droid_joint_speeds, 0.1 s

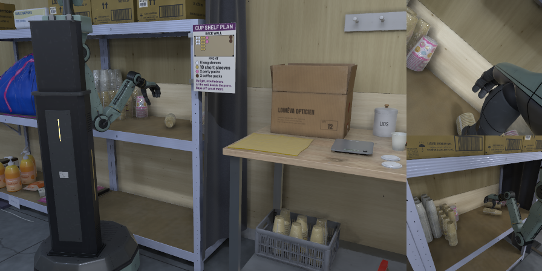R joints 44 9 134 23 -83 -18, 525 -284 1013, 40 -16 -90, 87 -26 42, 74, tips 13 10 148, 27 105 150, 5 101 150, -16 98 146. Torso joints 603. Base. Camera -1814 -900 1326, 97 11 -23, 11 -99 -1

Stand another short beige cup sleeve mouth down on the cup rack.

[0.10, 0.19, -0.07, -0.53, -0.35, 0.89, 0.36, 0.000, 0.000, 0.000, 0.000, 0.000, 0.000, 0.000, 0.000, 0.000, 0.000, 0.000, 0.000, 0.000, 0.000, 0.000, 0.00]
